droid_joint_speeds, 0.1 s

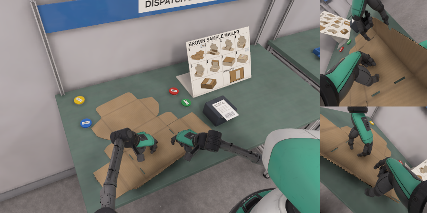R joints 21 25 -41 121 6 -85 40, 439 -59 939, 6 1 -100, 99 13 6, 50, tips 15 3 124, 15 92 125, 6 43 75, -10 40 66, -21 39 59. L joints 61 30 -68 71 93 -64 -59, 519 61 898, 0 1 -100, -4 100 1, 34, tips 16 -29 123, 21 -74 125, 4 -82 125, -12 -85 122, -26 -84 111. Torso joints 340. Base. Camera 53 371 1834, 53 -41 -74, -55 -83 7

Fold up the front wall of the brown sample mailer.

[-0.11, 0.09, -0.02, 0.04, -0.10, 0.19, 0.02, 0.56, -0.005, 0.021, -0.031, 0.000, -0.030, -0.039, 0.000, 0.000, 0.000, 0.000, 0.000, 0.000, 0.000, 0.000, 0.000, 0.05, -0.12, 0.03, -0.27, 0.03, -0.04, -0.05, 0.78, -0.014, 0.167, 0.031, 0.010, -0.086, 0.011, 0.002, -0.038, 0.007, 0.000, 0.000, 0.000, -0.004, 0.011, 0.005, 0.001, 0.000, 0.000, 0.00]
